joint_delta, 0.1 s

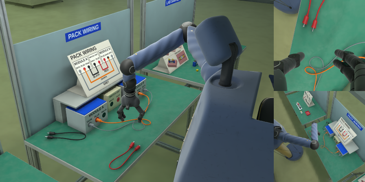R joints 110 58 -122 124 -78 -5 143, 608 -403 149, 2 -13 -99, 98 17 0, 80, tips 0 -52 177, 15 51 178, -15 50 178. Torso joints 795. Base. Camera -50 917 1124, 38 -80 -47, -90 -43 1

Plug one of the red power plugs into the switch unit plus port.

R459433503512511479634500t500500500i500500500m500500500 T501 B500500500
